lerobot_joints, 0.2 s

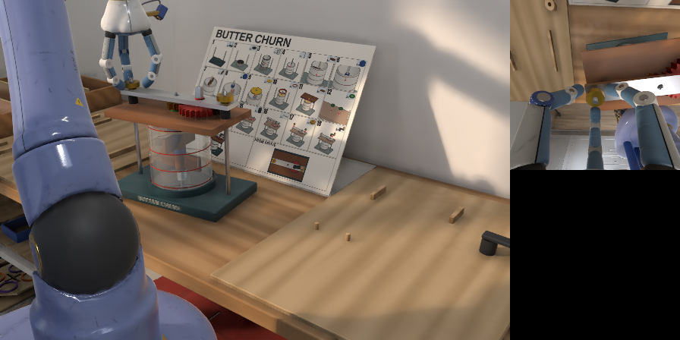R joints -72 39 -53 60 30 93 146, 434 377 214, 0 0 -100, -47 -88 0, 38, tips 0 -27 147, 24 13 147, -23 14 146. Torso joints 469. Base. Camera -228 -477 475, 71 59 -39, 64 -77 -1
{"j1.pos": -71.9, "j2.pos": 39.0, "j3.pos": -52.7, "j4.pos": 60.5, "j5.pos": 30.2, "j6.pos": 92.9, "j7.pos": 145.8, "grip.pos": 27, "thumb_x.pos": 0.0, "thumb_y.pos": -27.5, "thumb_z.pos": 146.8, "index_x.pos": 23.9, "index_y.pos": 12.9, "index_z.pos": 146.9, "middle_x.pos": -22.7, "middle_y.pos": 13.6, "middle_z.pos": 146.2, "t1.pos": 469.3, "forward.pos": 0.0, "left.pos": 0.0, "turn_left.pos": 0.0}

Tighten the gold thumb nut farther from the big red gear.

{"j1.pos": -70.5, "j2.pos": 38.0, "j3.pos": -49.2, "j4.pos": 60.4, "j5.pos": 27.9, "j6.pos": 92.2, "j7.pos": 131.1, "grip.pos": 27, "thumb_x.pos": 0.0, "thumb_y.pos": -27.8, "thumb_z.pos": 146.2, "index_x.pos": 23.8, "index_y.pos": 13.0, "index_z.pos": 146.9, "middle_x.pos": -23.3, "middle_y.pos": 13.9, "middle_z.pos": 146.1, "t1.pos": 469.3, "forward.pos": 0.1, "left.pos": 0.0, "turn_left.pos": 0.0}
